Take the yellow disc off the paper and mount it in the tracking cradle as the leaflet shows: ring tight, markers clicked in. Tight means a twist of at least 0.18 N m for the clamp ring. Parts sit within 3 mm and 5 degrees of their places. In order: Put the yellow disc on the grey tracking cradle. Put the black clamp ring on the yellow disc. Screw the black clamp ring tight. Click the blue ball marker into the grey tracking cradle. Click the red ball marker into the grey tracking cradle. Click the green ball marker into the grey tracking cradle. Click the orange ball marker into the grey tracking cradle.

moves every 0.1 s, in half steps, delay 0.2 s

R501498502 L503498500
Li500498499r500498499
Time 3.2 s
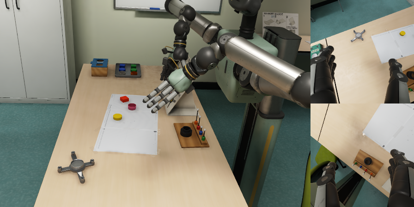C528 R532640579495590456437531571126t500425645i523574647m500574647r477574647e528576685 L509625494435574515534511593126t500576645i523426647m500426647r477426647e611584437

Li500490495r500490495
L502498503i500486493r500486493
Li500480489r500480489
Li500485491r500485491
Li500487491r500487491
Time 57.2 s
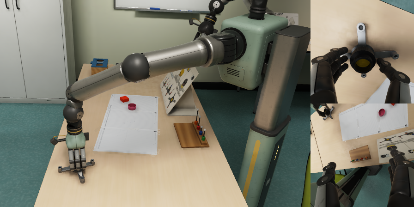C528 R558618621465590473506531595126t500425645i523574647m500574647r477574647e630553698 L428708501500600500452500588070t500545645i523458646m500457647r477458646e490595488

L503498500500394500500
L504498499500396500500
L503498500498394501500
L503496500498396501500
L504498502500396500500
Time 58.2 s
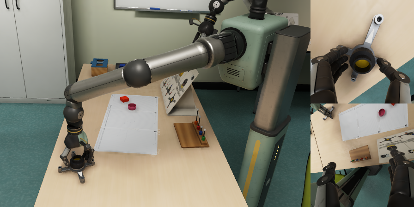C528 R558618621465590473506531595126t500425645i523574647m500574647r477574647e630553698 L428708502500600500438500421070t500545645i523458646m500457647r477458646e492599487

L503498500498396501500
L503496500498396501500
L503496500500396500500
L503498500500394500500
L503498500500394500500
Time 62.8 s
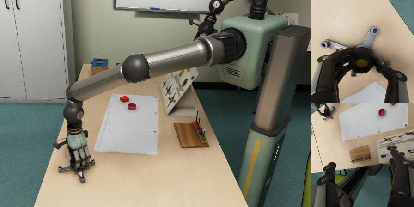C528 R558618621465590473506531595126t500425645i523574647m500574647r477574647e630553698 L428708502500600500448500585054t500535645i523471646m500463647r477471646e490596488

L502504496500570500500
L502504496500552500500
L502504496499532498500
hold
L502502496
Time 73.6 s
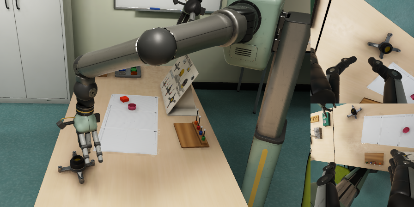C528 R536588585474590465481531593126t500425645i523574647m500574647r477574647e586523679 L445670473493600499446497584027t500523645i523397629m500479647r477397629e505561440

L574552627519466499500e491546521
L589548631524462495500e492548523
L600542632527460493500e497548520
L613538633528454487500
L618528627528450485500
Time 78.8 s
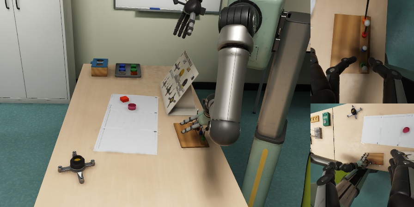C528 R536588585474590465480531593126t500425645i523574647m500574647r477574647e586523679 L568700564496588548600500509027t500523645i523397629m500479647r477397629e562628450

L502500499
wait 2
L503510510
L504522522
L504530529
L503534532t500499500m500501500
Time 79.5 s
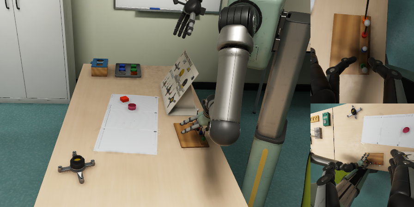C528 R536588585474590465481531593126t500425645i523574647m500574647r477574647e586523679 L569703566496588548600500509027t500523645i523397629m500479647r477397629e563629452

L501530526t500498500i500501501m500505499r500501501
L502524516t500499500i500501500m500501500r500499500
L502514506i500501500
Li500499500
hold
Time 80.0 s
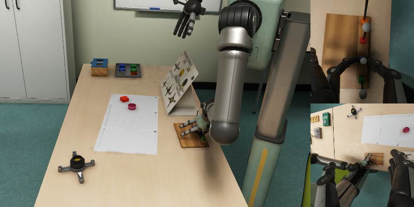C528 R536588586474590465481531593126t500425645i523574647m500574647r477574647e586523679 L569710572496588548600500509024t500522645i523399630m500481646r477397628e564633459

Lt500499500m500502500
Lt500496500m500505500r500499499
Lr500499499
Lt500496500m500505500
Lt500496500
Lt500499500m500503499r500499499
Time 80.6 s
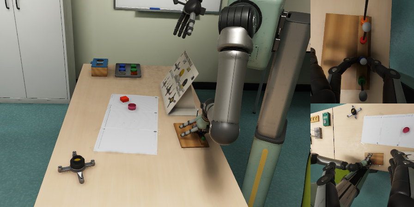C528 R536588586474590465481531593126t500425645i523574647m500574647r477574647e586523679 L569710572496588548600500509017t500519645i523397629m500485647r477399630e564633459

Lt500496499i500503503m500508497r500501500
Lt500492497i500506505m500514494r500504503
L502498499i500506505m500514494r500506505
L502492499t500490496i500506505m500513495r500506504
L502486499i500506505r500504503
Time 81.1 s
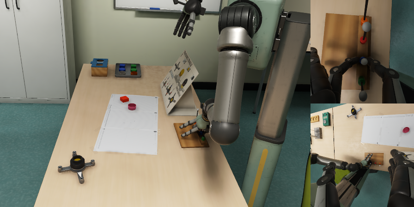C528 R536588586474590465481531593126t500425645i523574647m500574647r477574647e586523679 L569710572496588548600500509012t500517645i523402633m500488646r477405636e564633459

L502482499i500507505r500503502
L502478499t500491497i500507505r500501501
L500480497
L500484500i500505503e492498499
L502492499e493500500
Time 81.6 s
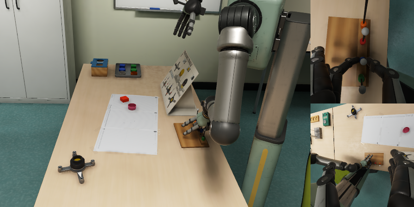C528 R536588586474590465481531593126t500425645i523574647m500574647r477574647e586523679 L569706572496588548600500509012t500517644i523410639m500487646r477411640e564633457

hold
Li500503502
hold
L502496499500498500500t500489496i500502501m500517493
L498482497500494500500t500482492i500499499m500527486r500499499
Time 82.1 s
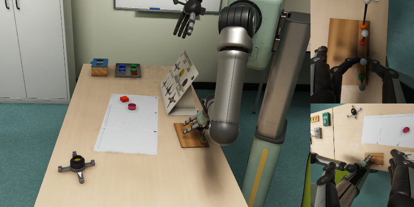C528 R536588586474590465481531593126t500425645i523574647m500574647r477574647e586523679 L569705572496588548600500509012t500517644i523415642m500487646r477411640e563633457

L494466495500490500500t500477489i500499499m500534480
L476464483500482500500t500477488i500501500r500500499
L453474472500474500500t500477488i500503501r500503502
L430488461501470502500i500504502r500505503e487480468
L415498453501470502500i500504502r500507504e479476464
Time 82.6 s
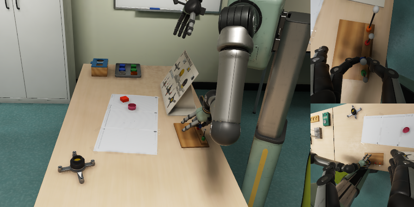C528 R536588586474590465480531593126t500425645i523574647m500574647r477574647e586523679 L565698570491588547598500519010t500516644i523416643m500488646r477411640e564631455

L411504451500470500500i500504502r500503502e479474464
L411504451500470500500r500503501
L412502450500470500500
L411504448500470500500
L411504451501470502500r500503501
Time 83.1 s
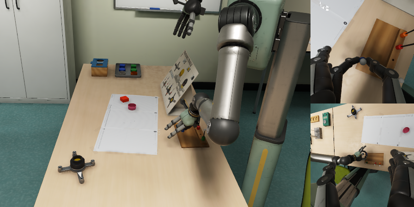C528 R536588585474590465481531593126t500425645i523574647m500574647r477574647e586523679 L538698556477587543587500549010t500516644i523422645m500488646r477418643e559624444

L411504451500470503500r500504502e477480482
L412504453498470501500
L411502451500470500500
L412502450500470500500
L412504450500470500500
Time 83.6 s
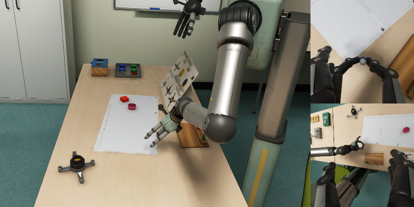C528 R536588585474590465481531593126t500425645i523574647m500574647r477574647e586523679 L516699544466587535572500570010t500516644i523422645m500488646r477422645e555619440

L412504453500470500500e482494498
L409502452498470501500
L409502452498470501500
L409502452500470500500e511522519
L411502451500470500500e535540534
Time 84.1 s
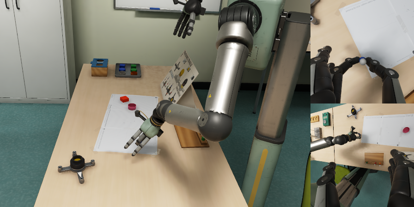C528 R536588585474590465481531593126t500425645i523574647m500574647r477574647e586523679 L488700528457587523547500588010t500516644i523422645m500488646r477422645e551617439

L411502448498470501500e542552551
L411502448498470501500e532552561
L412504450500470500500e508540559
L413504451500470500500e492534557
L420502457498474501500e479524550
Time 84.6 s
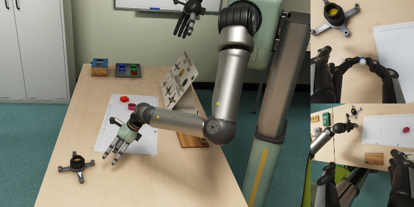C528 R537587585474590465480531593126t500425645i523574647m500574647r477574647e586523679 L463702515452587511520499598010t500515644i523422645m500488646r477422645e558629452

L441502469498480501500e475512533
L460498479498486501500e476504518
L482498488
hold
L503496500501498502500
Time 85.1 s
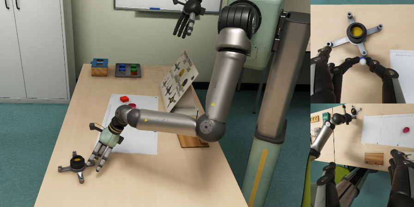C528 R536588585474590465481531593126t500425645i523574647m500574647r477574647e586523679 L449702507451587503505499600010t500515644i523422645m500488646r477422645e554632460

hold
L503498500500500500500
hold
hold
L492504506498500501500
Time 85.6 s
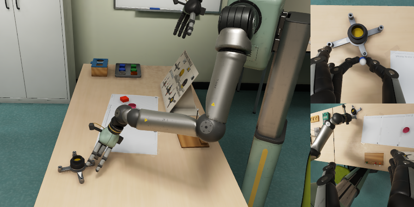C528 R536588585474590465480531593126t500425645i523574647m500574647r477574647e586523679 L449702507451587503504499600010t500515644i523422645m500488646r477422645e553633460

L484510509496500501500
L480510510496500501500
L484510509496500501500
L492508506
L498508501
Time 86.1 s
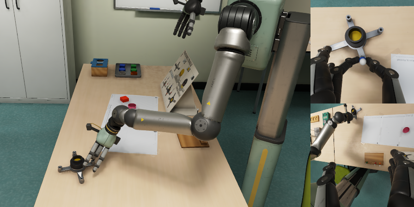C528 R536588585474590465481531593126t500425645i523574647m500574647r477574647e586523679 L445705509451587500504502600010t500515644i523422645m500488646r477422645e549633463

L502510499
L503514500
L501516502
L503516500
L503514500
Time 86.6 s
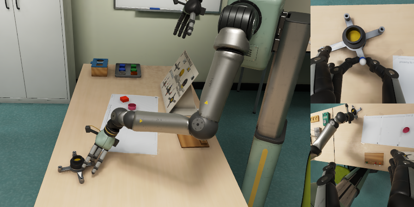C528 R536587585474590465480531593126t500425645i523574647m500574647r477574647e586523679 L444708509451587500504502600010t500515644i523422645m500488646r477422645e548633464

L504518499
L504518499
L504516499
L504506499
L504496499e496498495
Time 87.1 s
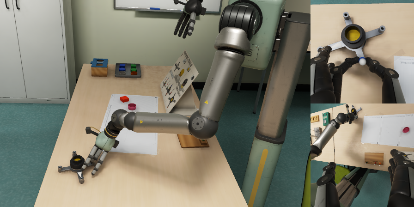C528 R537587585474590465480531593126t500425645i523574647m500574647r477574647e586523679 L444709509450586500504503600010t500515643i523422645m500487646r477422645e547633464

L503492500
L503490500
L503488500
L503490500
hold
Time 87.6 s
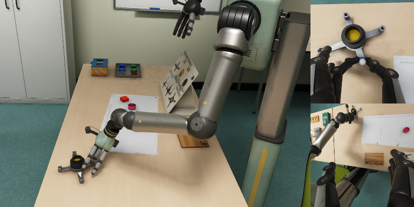C528 R536588585474590465481531593126t500425645i523574647m500574647r477574647e586523679 L444708509451587500504503600010t500515643i523422645m500487646r477422645e547633463

hold
L503498500t500483493m500527486
L503500500t500494498m500510496
Lt500500499m500500501
L504494499t500500499m500499500
L517484500500506500500t500500499
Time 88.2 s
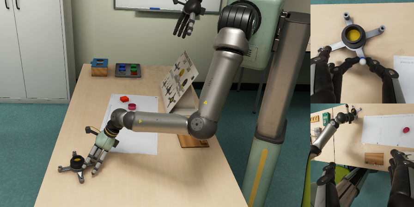C528 R536587585474590465481531593126t500425645i523574647m500574647r477574647e586523678 L444708509451587500504503600012t500516644i523422645m500487646r477422645e547633463

L533476501500510500500t500501500m500500499
L556470509500514500500t500503500m500498499
L573472519500520500500t500506501i500491495m500493500r500491495e542490465
L579480532500528500500i500486492r500486492e538486463
L585490543500534500500t500504501i500484490r500486492e532486465
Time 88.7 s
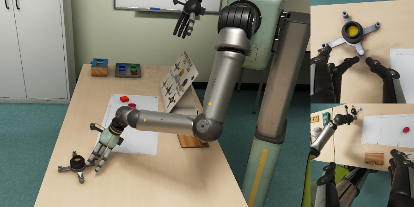C528 R536588585474590465481531593126t500425645i523574647m500574647r477574647e586523679 L453703511451587504512502599016t500518644i523422645m500485646r477422645e555631457

L587498549502534499500i500485490r500487491e529488469
L591498551502532499500i500489492m500499500r500489492e526488474
L592498552502530499500t500501500i500492494m500499500r500490493e524486478
L595498553500530500500e520488480
L592498552500530500500i500498498e517490483
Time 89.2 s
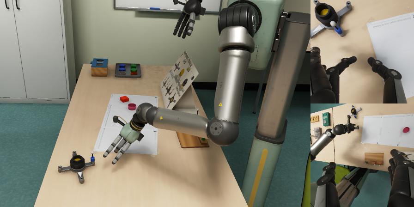C528 R536588585474590465481531593126t500425645i523574647m500574647r477574647e586523679 L473702522454587517538502592026t500522645i523402633m500479646r477404634e562628450

L595498553502530499500r500499499e515492487
L591498551502530499500e513494491
L593498554502532499500i500497497e512496496
L592498552502532499500e510500500
L592498552500530500500i500496496e510502503
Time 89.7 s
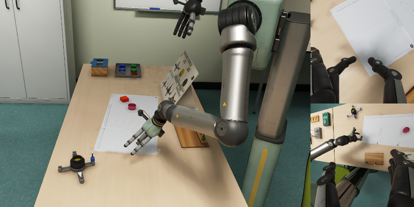C528 R536588585474590465481531593126t500425645i523574647m500574647r477574647e586523679 L501702538462587530565502576027t500523644i523401632m500478646r477398630e568625445

L592498552500530500500
L590498553502530499500i500496496
L590498553502530499500i500496496
L593498554502530499500
L592498552502530499500e505514521
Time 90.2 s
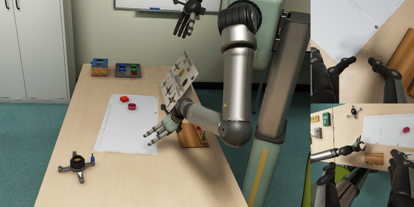C528 R536588585474590465481531593126t500425645i523574647m500574647r477574647e586523679 L523702551472588539582501557027t500523644i523400632m500478646r477398629e570626446

L592498552500530500500e505516524
L592498552500530500500e508518529
L592498552502530499500e509520533
L588498550502530499500e509518533
L580498546500528497500e508518536
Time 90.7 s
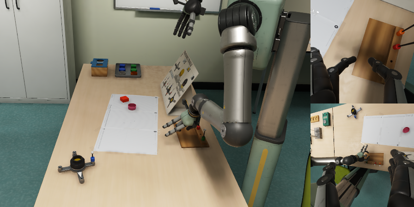C528 R536588585474590465481531593126t500425645i523574647m500574647r477574647e586523679 L551702567485587546596501529027t500523644i523400632m500478646r477398629e573631454

L562498534499520498500
L544498523500514500500
L523498511
hold
L502500499
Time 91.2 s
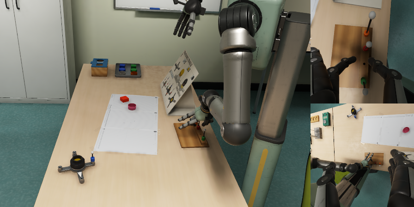C528 R536588586474590465481531593126t500425645i523574647m500574647r477574647e586523679 L567701577495588548600500509027t500523644i523400632m500478646r477398629e575634461

hold
L503500500
L503508510
L501518522
L500526527
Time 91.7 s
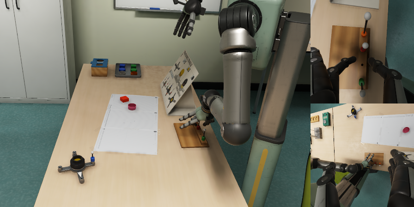C528 R536588585474590465481531593126t500425645i523574647m500574647r477574647e586523679 L568702578495588548600500509027t500523644i523400632m500478646r477398629e575634461

L500530527t500499500i500497497m500501500
L499528523t500498500i500498498m500504499
L499522516t500500501i500497497m500501500
L502512506t500498500i500497497m500504499
Lt500500501i500498498m500499500
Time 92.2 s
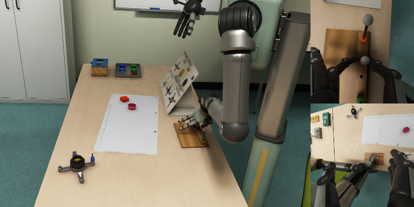C528 R536588586474590465481531593126t500425645i523574647m500574647r477574647e586523679 L567710585495588548600500509024t500522645i523401632m500480646r477398629e576638469

L502498499
Lt500499500i500496496m500500501
Lt500495500m500503501
Lt500494500
Lt500494500m500505500
Lt500498499m500503499
